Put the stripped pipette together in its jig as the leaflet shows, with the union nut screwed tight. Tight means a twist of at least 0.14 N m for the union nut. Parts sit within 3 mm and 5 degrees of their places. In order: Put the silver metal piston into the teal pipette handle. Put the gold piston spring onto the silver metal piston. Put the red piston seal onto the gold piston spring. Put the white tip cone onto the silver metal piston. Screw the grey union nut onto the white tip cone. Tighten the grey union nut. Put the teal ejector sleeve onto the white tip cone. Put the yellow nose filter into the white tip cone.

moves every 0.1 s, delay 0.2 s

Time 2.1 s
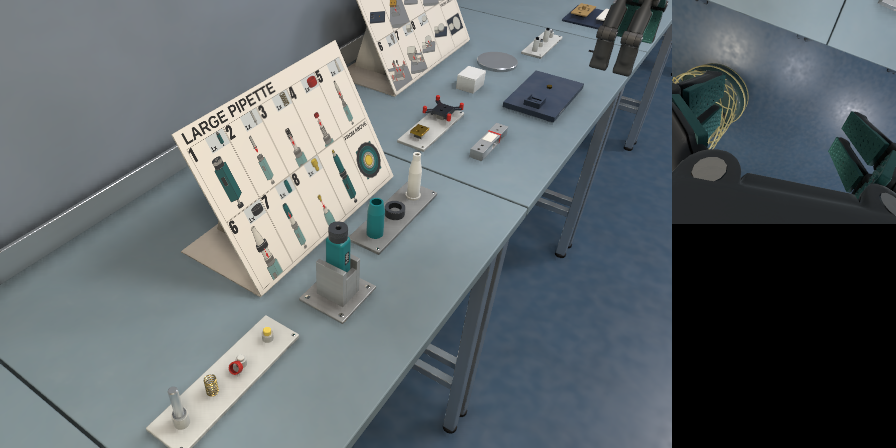C540 R597590450500600500557500582112e627496339

hold
R494502497e490502496
R485506492e475505490
R477509488e471507488
R472511486e477506490
R470513485e481506491
R468513484
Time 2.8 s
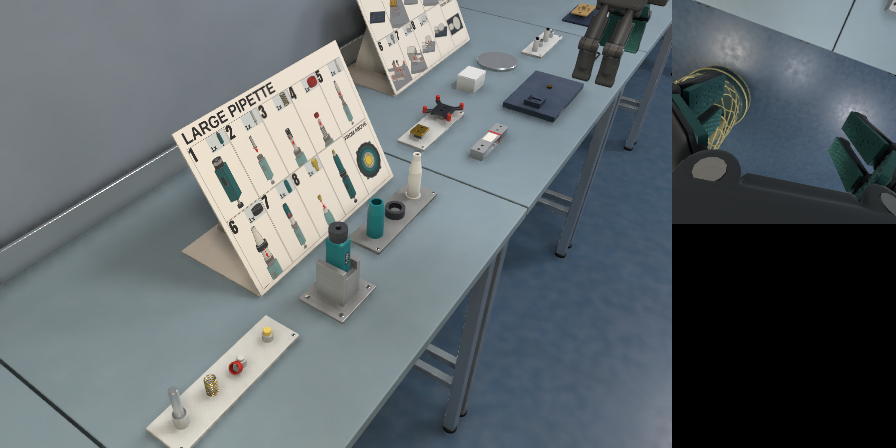C540 R589593446500600500557500582112e619498336

R465514482
R463514481e488504493
R461514480e489504493
R459513478e484506491
R457515477e483506492
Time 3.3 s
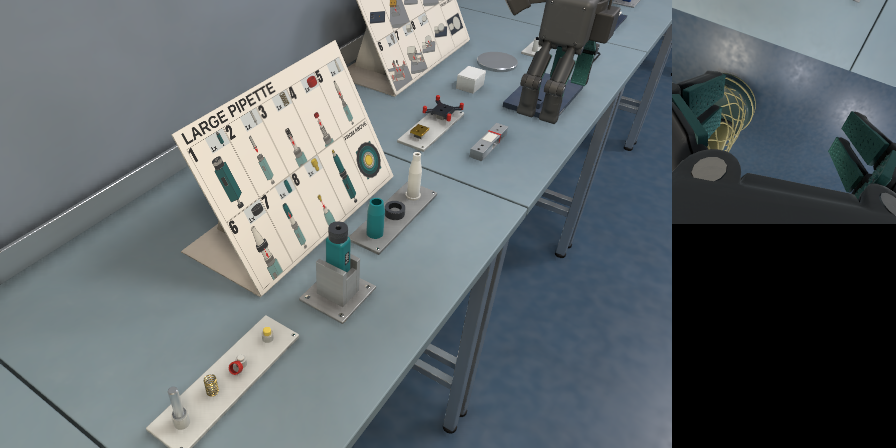C540 R570601437501600500557500582112e609501331

R457516478e486506496
R458517479e494503503
R459516479e496502506
R460514480e497501509
R460514479e499501512
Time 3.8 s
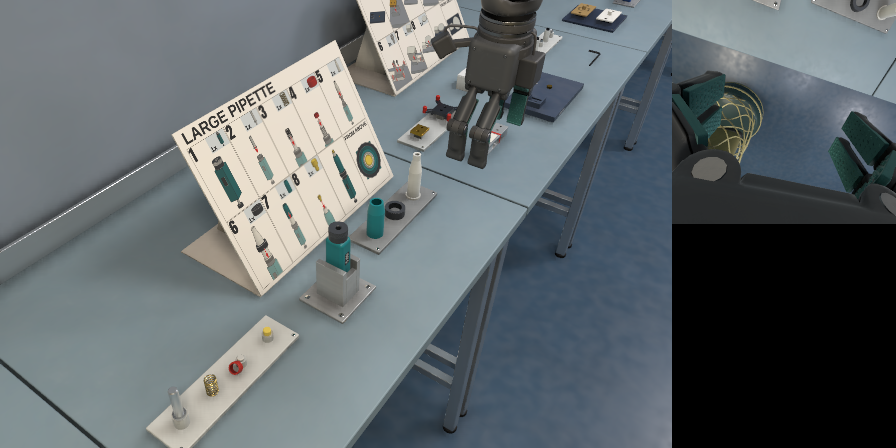C540 R544611423501600500557499582112e600505328

R462514480e500501515
R465513482e494504510
R468512483e492504510
R470513484e494503513
R473511487e492505509
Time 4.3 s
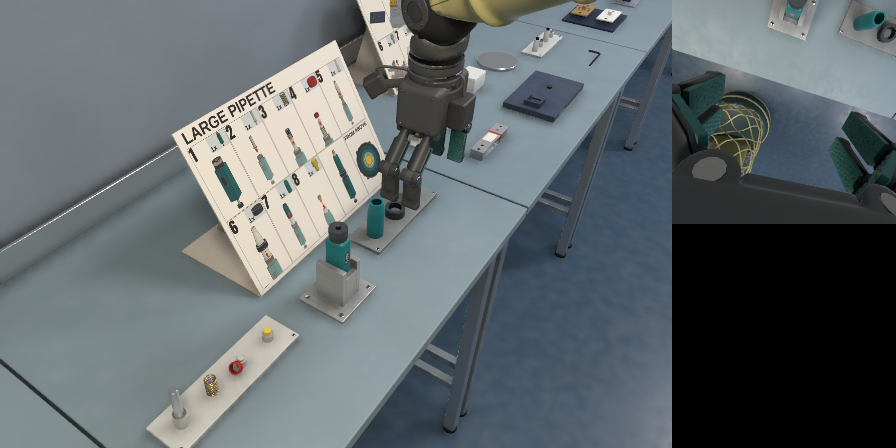C540 R526618414501600500557499582112e597506333

R478509489e492505506
R484505492e497503507
hold
R500500500
hold
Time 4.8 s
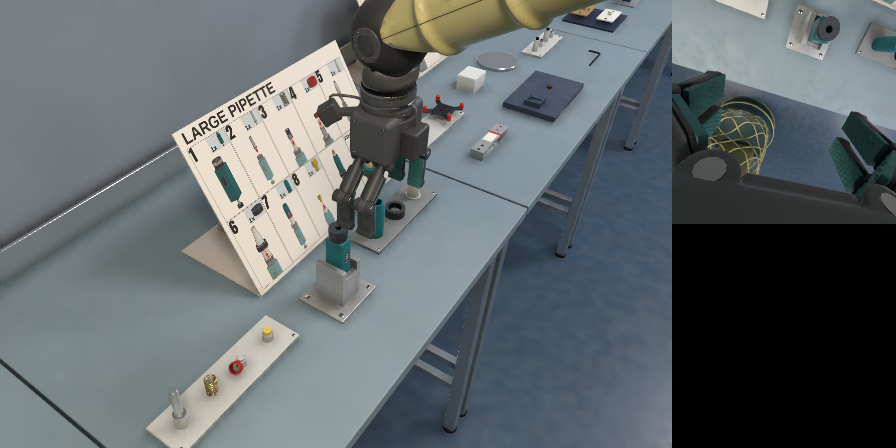C540 R514623408500600500557500582112e593509337

R500500499500500500496
R495502496
R487506491500500500492e494503503
R480511487e491505506
R476513485500500500493e492506511
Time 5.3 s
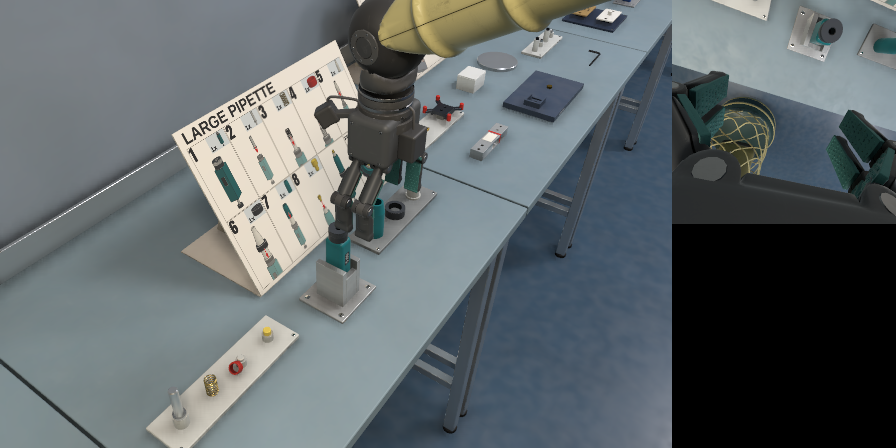C540 R512623407500600500557500582105e593509337

R472514483e489508511
R469515482500500501491e484510507
R467517481e482512508
R466518480500500500491e484513515
R464519479e481516514
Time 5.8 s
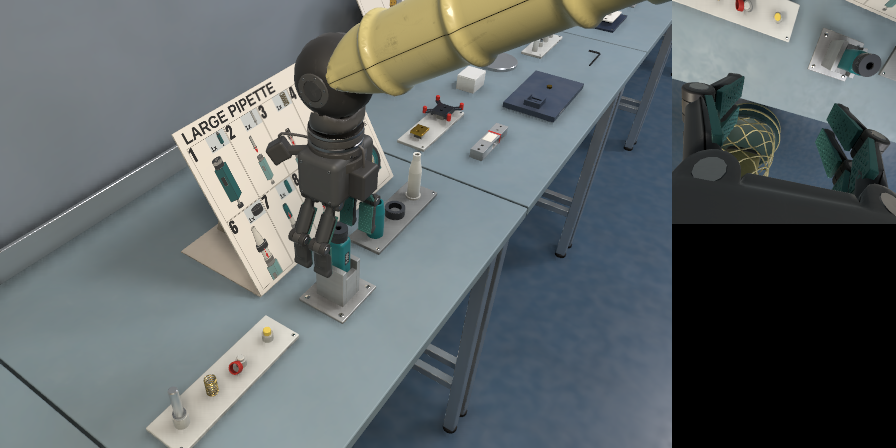C540 R497631398500600500557500582086e586513341

R462521478500500501492e479518513
R461521476e476520507
R462519478500500501492e477521508
R463518478e477522509
R463518478500500501493e478523511
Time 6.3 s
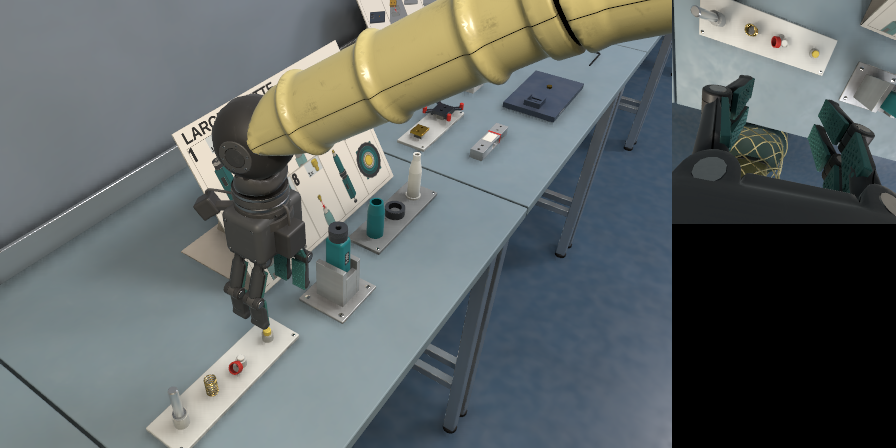C540 R476642386501600500557499582066e574523347

R465518478e478523509
R467517480500499501494e478524506
R470516482e480524510
R473515485500500501496e483523512
R476513487e484520505
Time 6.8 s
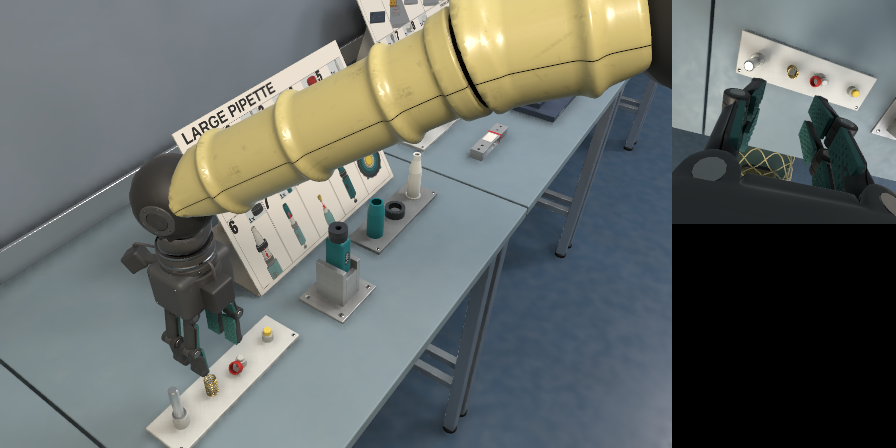C540 R455653373501600500556499583048e559539353

R479511487e486518502
R486507490e490513503
R494503496
hold
hold
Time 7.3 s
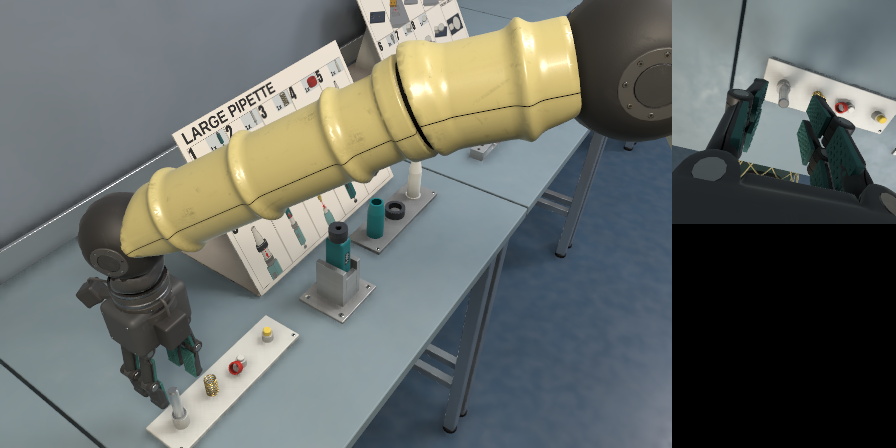C540 R446658368500600500556500583044e553547355

R500500499500500500497
R501503500
R502507500500500500495
R501510499
R500512499500500500496
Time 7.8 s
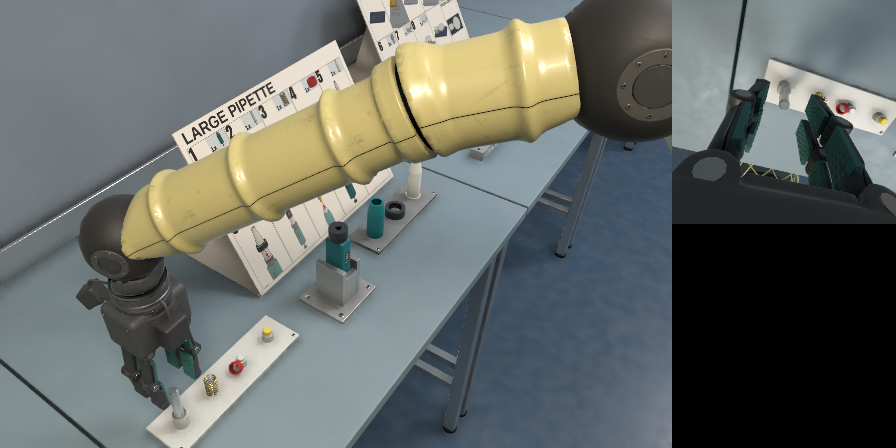C540 R446660368500600500556500583037e553548355

R500514499
R501514499500500500496
R501513500
R500512500500500500497
R500511500
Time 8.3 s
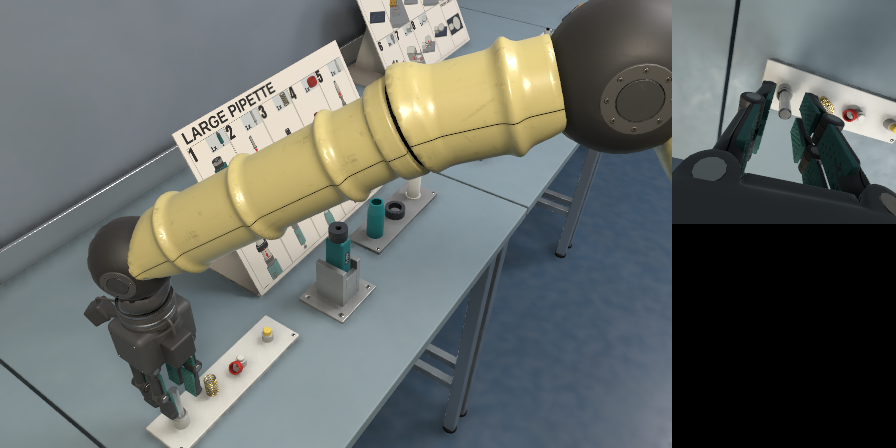C540 R446667367500600500556500583029e551551355

R500508500
R500504500
hold
hold
R501500500500500500488
